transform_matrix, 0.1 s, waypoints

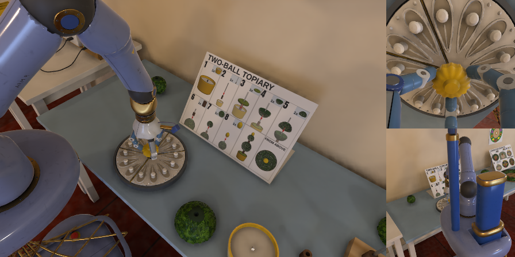R 441 -17 64, 0 -1 -100, -97 -23 1, 47, tips 0 -31 146, 28 16 146, -27 16 146. Base. Camera 209 -509 743, 44 52 -74, 79 -62 4
matrix: 0.229 -0.973 -0.005 0.441 -0.973 -0.229 -0.005 -0.017 0.004 0.006 -1.000 0.064; gripper: 0.047; thumb: 0.000 -0.031 0.146; index: 0.028 0.016 0.146; middle: -0.027 0.016 0.146
base: 0.000 0.000 0.000

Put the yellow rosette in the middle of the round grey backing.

matrix: 0.228 -0.974 -0.004 0.439 -0.974 -0.228 -0.005 -0.016 0.004 0.005 -1.000 0.060; gripper: 0.034; thumb: 0.000 -0.014 0.140; index: 0.008 0.004 0.137; middle: -0.006 0.004 0.137
base: 0.001 0.000 0.000
